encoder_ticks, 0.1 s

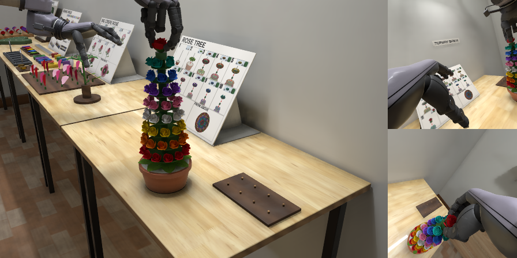R joints 11 -1 86 -35 -83 69, 490 -363 342, 0 0 -100, 36 -93 0, 29, tips 15 22 125, 22 66 125, 5 67 126, -12 42 58, -28 39 52. L joints 1 -5 78 74 -41 -68, 497 34 258, 31 -59 -75, -76 32 -56, 96, tips 15 12 123, 26 -105 124, 5 -106 125, -16 -106 122, -40 -102 103. Torso joints 727. Base. Camera 118 -1032 468, 52 76 -39, 83 -56 0
2168,2042,3027,1650,1102,2833,29,15,22,125,22,66,125,5,67,126,-12,42,58,-28,39,52,2065,1986,2931,2892,1582,1273,96,15,12,123,26,-105,124,5,-106,125,-16,-106,122,-40,-102,103,727,0,0,2048

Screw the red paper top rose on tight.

2208,2032,2970,1616,1032,2960,15,15,29,124,22,63,125,5,63,124,-12,42,58,-27,39,53,2065,1987,2931,2892,1581,1273,96,15,12,123,26,-105,124,5,-106,125,-16,-106,122,-40,-102,103,727,0,0,2048
